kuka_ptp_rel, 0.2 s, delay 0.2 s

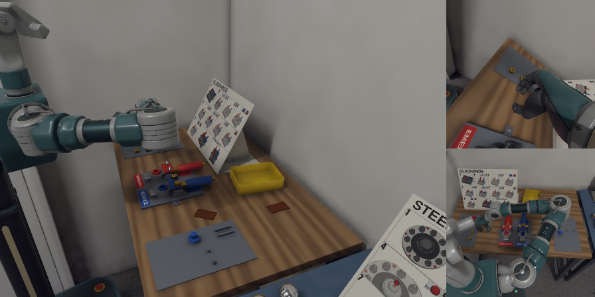R joints 98 44 -104 123 88 -44 4, 416 17 963, 0 -1 -100, 26 97 -1, 29, tips 15 25 124, 24 69 125, 7 69 125, -10 40 66, -21 39 59. Torso joints 681. Base. Camera 51 -1087 1530, 49 74 -46, 83 -56 -1

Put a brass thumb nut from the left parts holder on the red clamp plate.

PTP_REL {A1 -2.22, A2 -7.86, A3 1.79, A4 -7.14, A5 6.39, A6 -1.96, A7 -11.66}
GRIP(28.4)
SET_torso({t1 -2.9})
